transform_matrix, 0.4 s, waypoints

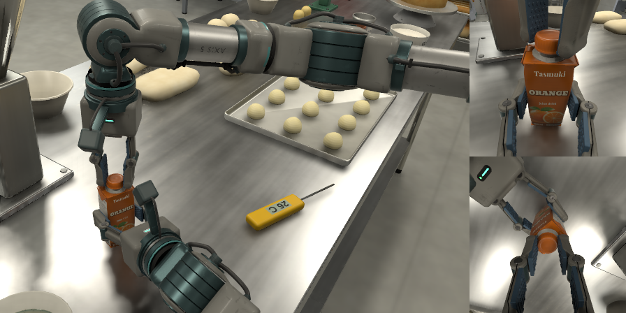R 617 -70 130, 1 0 -100, 93 36 0, 26. L 615 -68 55, 84 -50 -21, -51 -86 0, 46. Camera 292 390 558, 25 -79 -57, -92 -36 11
right matrix: -0.361 0.932 0.005 0.617 0.932 0.361 -0.004 -0.070 -0.005 0.004 -1.000 0.130; gripper: 0.026
left matrix: 0.180 -0.511 0.841 0.615 -0.102 -0.860 -0.500 -0.068 0.978 0.005 -0.207 0.055; gripper: 0.046

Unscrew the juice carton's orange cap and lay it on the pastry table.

right matrix: -0.955 0.298 0.003 0.616 0.298 0.955 0.001 -0.069 -0.003 0.002 -1.000 0.130; gripper: 0.015
left matrix: 0.180 -0.512 0.840 0.615 -0.109 -0.859 -0.501 -0.070 0.978 -0.001 -0.210 0.055; gripper: 0.038
